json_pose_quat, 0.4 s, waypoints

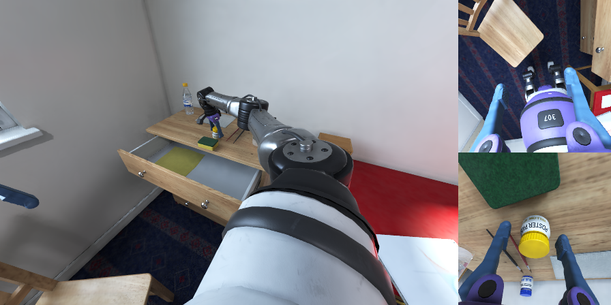R 490 -720 892, -11 -18 -98, 86 -50 -1, 82. L 445 -1 1112, 0 0 -100, 0 -100 0, 100. Camera 80 -77 1330, 36 -70 -61, -89 -46 0
{"right": {"position": [0.490, -0.720, 0.892], "rotation": [0.049, 0.862, 0.496, -0.092], "gripper": 0.082}, "left": {"position": [0.445, -0.001, 1.112], "rotation": [0.000, 1.000, 0.000, 0.000], "gripper": 0.100}}

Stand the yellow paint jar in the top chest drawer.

{"right": {"position": [0.489, -0.721, 0.879], "rotation": [0.053, 0.862, 0.496, -0.091], "gripper": 0.085}}
